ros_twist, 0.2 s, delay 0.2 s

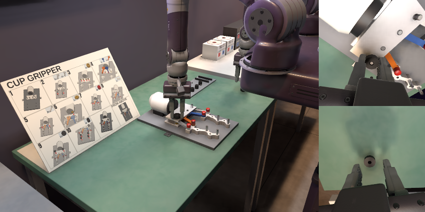R 303 -324 60, 0 0 -100, 99 16 0, 43. L 372 117 62, -1 1 -100, -86 -51 0, 25. Base. Camera -127 858 571, 54 -69 -47, -79 -61 -2

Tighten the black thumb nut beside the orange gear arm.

right_twist: {linear: {x: 0.000, y: 0.000, z: 0.000}, angular: {x: 0.00, y: 0.00, z: 0.00}}
right_gripper: {position: 0.043}
left_twist: {linear: {x: 0.001, y: -0.001, z: 0.000}, angular: {x: -0.01, y: -0.01, z: -1.82}}
left_gripper: {position: 0.000}
cmd_vel: {linear: {x: 0.000, y: 0.000}, angular: {z: 0.00}}
